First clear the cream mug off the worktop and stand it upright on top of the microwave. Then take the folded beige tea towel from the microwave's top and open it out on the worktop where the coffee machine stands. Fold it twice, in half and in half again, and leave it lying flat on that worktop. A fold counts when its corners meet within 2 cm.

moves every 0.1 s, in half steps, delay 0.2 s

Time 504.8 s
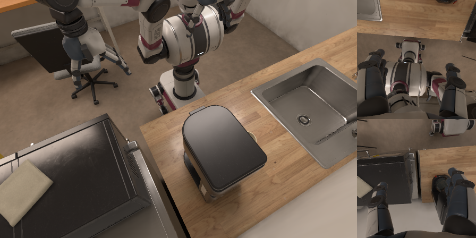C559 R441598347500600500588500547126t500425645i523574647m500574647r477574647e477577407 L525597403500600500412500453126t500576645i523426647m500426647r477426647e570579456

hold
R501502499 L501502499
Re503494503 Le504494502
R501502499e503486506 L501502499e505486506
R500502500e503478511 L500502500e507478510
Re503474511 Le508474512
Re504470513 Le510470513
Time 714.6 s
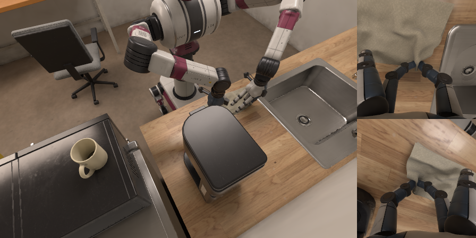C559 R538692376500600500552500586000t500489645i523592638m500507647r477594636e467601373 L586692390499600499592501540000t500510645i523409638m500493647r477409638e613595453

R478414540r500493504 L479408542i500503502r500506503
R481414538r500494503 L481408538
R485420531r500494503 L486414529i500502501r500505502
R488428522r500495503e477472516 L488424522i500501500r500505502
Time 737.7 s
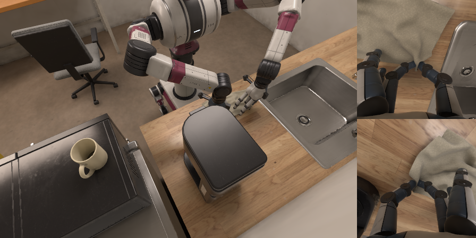C559 R539694367500600500546500589000t500490645i523587641m500507647r477578645e466604372 L586693385499600499588501547000t500510645i523422645m500493647r477422645e610596451

R501516501 L499516499
R501514504 L494514500
R501514507 L492514500m500535476
R500510506t500514492i500504497m500475484r500507497 Lt500485492i500494497m500524485r500493497
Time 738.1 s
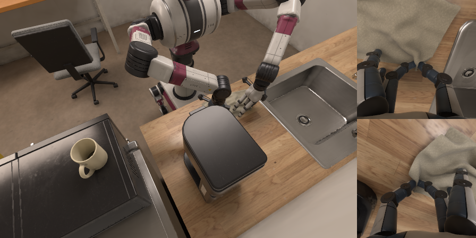C559 R539697367500600501546500589000t500490644i523587641m500507647r477578645e467605372 L586697385499600499588501547000t500510645i523422645m500493647r477422645e610598449

Rt500496498i500511492m500500495r500513493 Lt500503498i500484491m500500496r500486492
R500502500t500483500m500518499r500518489 Lt500517500i500482489m500482500r500482489
Rt500480501m500521500r500514491 Lt500520500m500479500r500484490
Rt500481502m500520502r500511492 Lt500521501i500489492m500479502r500486490
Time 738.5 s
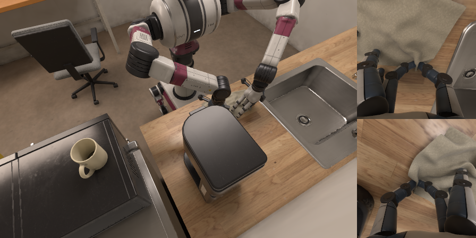C559 R539699368500600500546500589000t500490644i523589640m500508646r477583642e467606372 L585699385499600499588501547000t500510644i523416642m500493646r477417643e609599448

Rt500485501i500504496m500509501r500507495 Lt500517501i500492494m500490501
Rt500489500i500504496r500505496 Lt500513500m500497500
Rt500492500r500504497 Li500498498
Rt500497500i500505496m500499500 Lt500499500m500505499
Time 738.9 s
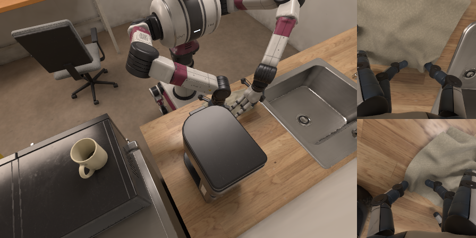C559 R539699368500600500546500589035t500473645i523598634m500526646r477597633e467606372 L585699385499600499588501547036t500527644i523401632m500473646r477400631e609599448

Rt500507499i500504496m500493498r500500501 Lt500489499i500502502m500512497r500502502
R500500497t500515498i500501499m500484496r500495505 L503502500t500480497i500504503m500523493r500505504
R497500494t500520495i500497502m500476491r500494505 L504502502t500477494i500506505m500526489r500507506
R497500494t500516496i500495504m500481493r500492506 L506502503t500501502i500497497m500490503r500498498
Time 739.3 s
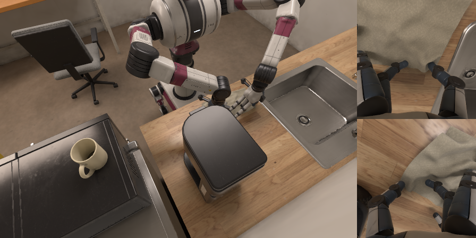C559 R539699368500600500546500589042t500466645i523599633m500526646r477602629e467606372 L585699385499600500588501547039t500533644i523400631m500476646r477398629e609599448

R497500494t500495502i500508493m500513504r500504496 L506500503t500509503
R497500494 L506498503
R497502494i500509492m500520506 L506500503t500509502
R497502494 L506502503t500507501i500496496
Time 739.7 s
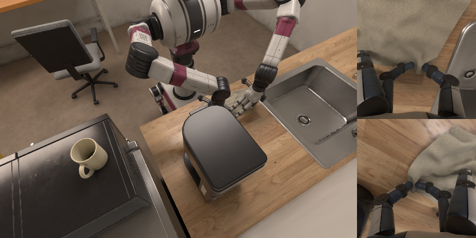C559 R538699367500600500546500589007t500483641i523594637m500507640r477596635e467606371 L586699385499600499588501547021t500522643i523401632m500482645r477399631e610599449

R497500494t500496501i500503497 L506502503
R497502494i500502498 L507504504
R497502494t500497500 L508504503
L507502502
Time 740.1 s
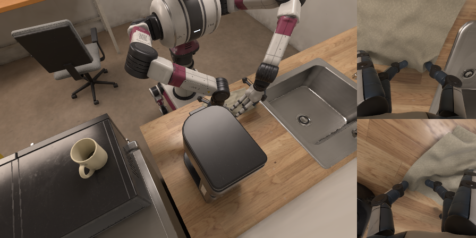C559 R538699366500600500546500589035t500473645i523600632m500526646r477602629e466606371 L587699386499600499588501547037t500528645i523401632m500474647r477397629e611599450

R497502494t500497500 L506502503
R497502494 L506504503
R497502494t500498501 L506504503
R497502494i500503498 L507502502
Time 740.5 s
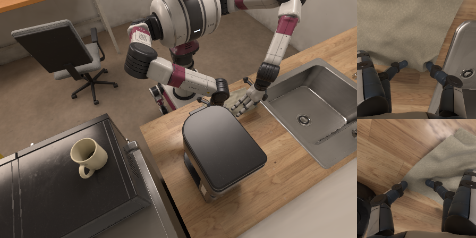C559 R537699365500600500546500589038t500472645i523599632m500527646r477602629e466606371 L588699386499600499588501547039t500530645i523401632m500473647r477397629e611598450

R496502493 L508502503t500501501
R496502493i500504496 L507504502
R497502494i500502498 L506504503
R499502496
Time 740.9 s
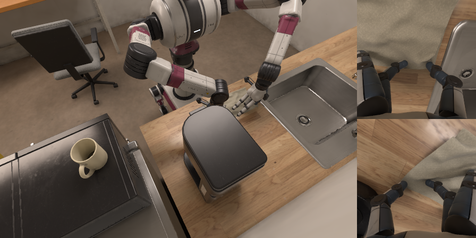C559 R537699364500600500546500589038t500471645i523600632m500527646r477602629e465606371 L589699387499600500588501547039t500530645i523401632m500473647r477397629e612598451

Lt500502501
hold
hold
R499472501 L501474499
R497444506500498500500e480476505 L501446499500504500500
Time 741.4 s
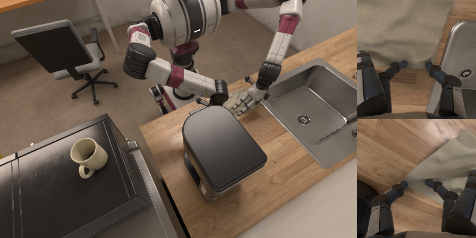C559 R536699363500600500546500589038t500472645i523602629m500527646r477602629e465607371 L590699387499600499588501547037t500528645i523401632m500473647r477397629e613598451

R495440510500492500500t500500501 L499440501500516500500t500501500
R494456511500488500500t500501499 L498456504500528500500t500499499
R498464510500486500500t500501499 L500464503500534500500
R498468513500484500500 L500468506500536500500
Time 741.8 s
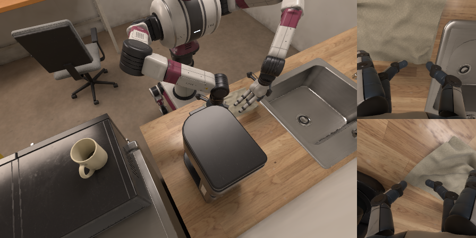C559 R535690364500600500543500590039t500470645i523602629m500527646r477602629e462603372 L590690388499600499591501542039t500530646i523401632m500473647r477397629e613595454

R497468514500484500500 L498466507500536500500
R497468514501484501500 L498468510500536500500
R500472514501484501500 L498472510501536499500
R500474514500486500500 L498474513501536499500
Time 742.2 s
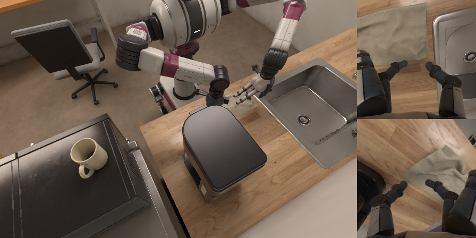C559 R535683367501600500533500594038t500471645i523602629m500527646r477602629e459599373 L590682389499600499599501517038t500529645i523401632m500473647r477397629e615592458

R498476516500486500500 L495474515500536500500
R500476517500484500500 L497476517500536500500
R502478520500484500500 L498480518500536500500
R502482520500484500500 L497484520500536500500
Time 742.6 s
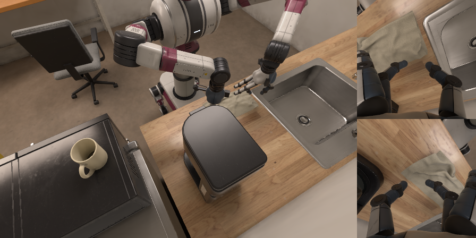C559 R535677369500600500523500597038t500471645i523602629m500527646r477602629e458596374 L590677391500600500600500493038t500529645i523401632m500473647r477397629e617591462

R499484520501486501500e500500500 L497486523501536499500
R501486521501486501500 L495486524501536499500
R504490521500484500500 L495488524500534500500
R504492521500484500500 L495492527500534500500
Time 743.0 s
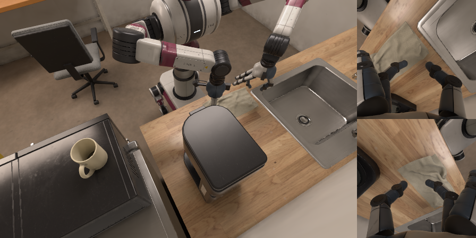C559 R535672374500600500510500599038t500471645i523602629m500527646r477602629e458594375 L589673396500600500593500463038t500529645i523401632m500473647r477397629e619590466

R504494524500484500500 L496494531501536501500
R502496523500486500500 L495496530503534500500
R502498514500492500500 L497498517501520499500
L498500504
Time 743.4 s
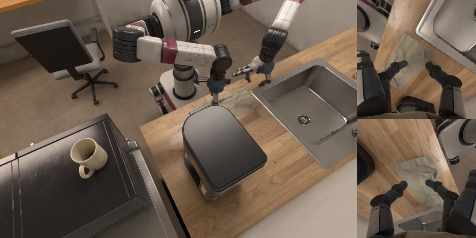C559 R535671379500600500499500600038t500471645i523602629m500527646r477602629e458593376 L588670402500600500580500440038t500529645i523401632m500473647r477397629e622589470

hold
L500500500500500500500
hold
L500500500
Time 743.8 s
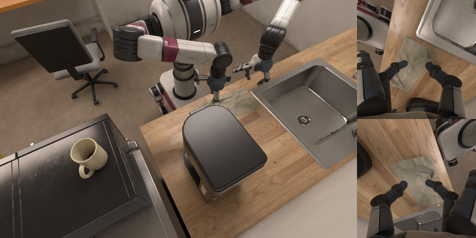C559 R536670381500600500495500600038t500471645i523602629m500527646r477602629e459593376 L587670404500600500574500433038t500529645i523401632m500473647r477397629e623589471

hold
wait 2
L500502500
hold
hold
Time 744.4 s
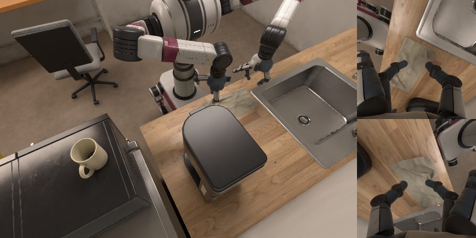C559 R536670381500600500495500600038t500471645i523602629m500527646r477602629e459593376 L588670404500600500574500433038t500529645i523401632m500473647r477397629e623589472

hold
R494534508t500502500m500497500 L493534507t500499500
R490568515t500505499i500496503m500492498r500497503 L488570514501500501500
R490582518t500501500i500500501m500498500r500500501e510534485 L485586517
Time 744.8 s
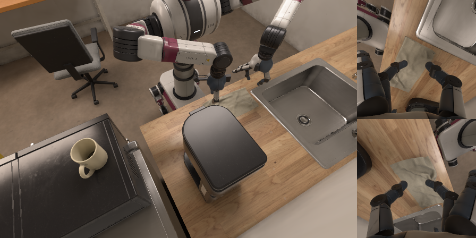C559 R536670381500600500495500600038t500471645i523602629m500527646r477602629e459593376 L588670404500600500574500433038t500529645i523401632m500473647r477397629e623589471

R491578517503500500500i500501499m500502501r500501500e509538483 L487582515
R491568514m500504501 L488570511
R494558508 L493556507
R498544504 L497540503
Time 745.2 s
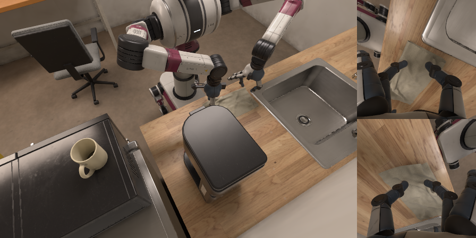C559 R533688385500600501495499600034t500473644i523601630m500525646r477602630e460599373 L584689407500600501574501433037t500528645i523401632m500473647r477397629e624595467

R499532501 L500530503
R500526500 L500524503
R500524500 L500520500
R500516500 L501512499
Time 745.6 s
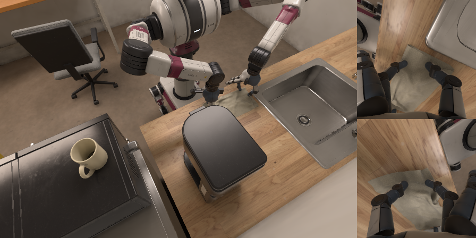C559 R533697385500600501495499600036t500473644i523602629m500526646r477603629e463603372 L584697408500600501574501433037t500528645i523401632m500473647r477397629e624598464

R500506500500498500500
R496504496500494500500 L500506500t500501500m500501500
R492504494500488500500t500499501m500501501
R487502493500484500500e483512494
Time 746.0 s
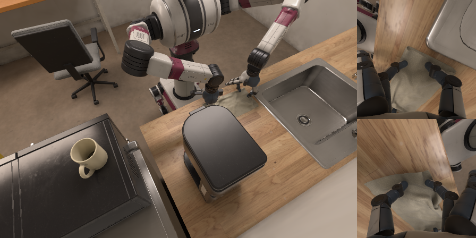C559 R533699385500600501494499600036t500472644i523602629m500526646r477603629e464604372 L584699408500600500574500433037t500528645i523401632m500473647r477397629e624600463

R485502493500484500500e485510495 Lt500501501
R485504493501482501500e485508495
R485504493501482501500e486506497
R486504491500484500500
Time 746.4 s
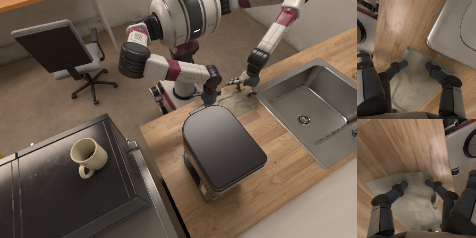C559 R530699384500600501483499599037t500472645i523602629m500526647r477603629e461605371 L584699408500600500574500433037t500528645i523401632m500474646r477397629e624600463

R487504493500486500500 L500504500501500501500
R489504494501488501500
R492504494500492503500
R494504497
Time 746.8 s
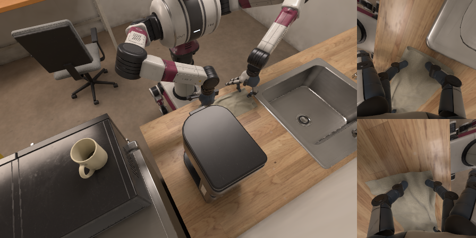C559 R528699383500600502472499596036t500472645i523602629m500526647r477603629e458606370 L584699408500600500574500433036t500528645i523401632m500474646r477397629e624600463

Lt500502500
Rm500501500
Rt500498500
R499500499 L500500500t500502501
R499478499 L503478500m500499500
R499452499500504500500 L503454500500502500500
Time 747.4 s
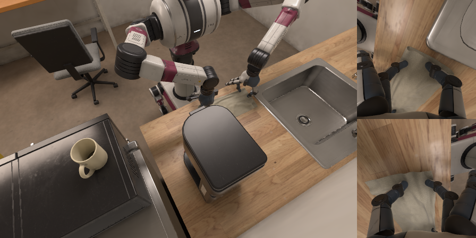C559 R527699383499600501469499595036t500472645i523602629m500526646r477603629e457606370 L584699408500600500574501433036t500528645i523401632m500474647r477397629e624600463

R500440500500516500500t500501500 L501442499500504500500t500499500
R503444500500526500500t500501500 L501444499500508500500
R511450495500530500500e494478508 L504448493500510500500
R516452493500532500500m500499500 L507450490500510500500
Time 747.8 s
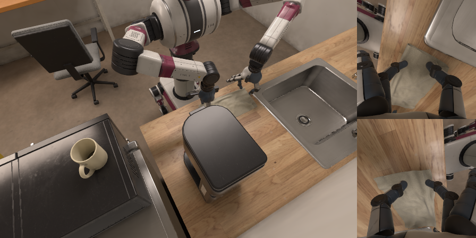C559 R527691382499600501474499597038t500471645i523602629m500527647r477603629e455601372 L584691408500600500573501432039t500530646i523401632m500473647r477397629e624596466

R520452492500532500500 L510454490500508500500
R523454492499532501500 L512456489500508500500
R527458488499532501500 L515458486500508500500
R529462487500532500500 L516462482500510500500
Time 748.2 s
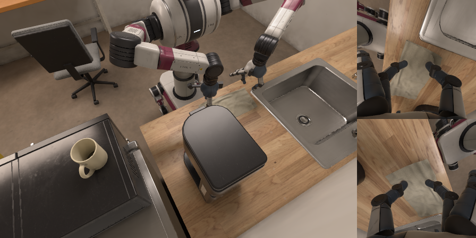C559 R530680381500600501497499600037t500472645i523602629m500526647r477603629e455596374 L585680406500600500568500427038t500529645i523401632m500473647r477397629e624592470

R533464485499532499500 L518464481500510500500
R534470484499530499500 L518470481500508500500
R523482489500518500500 L513482488
hold
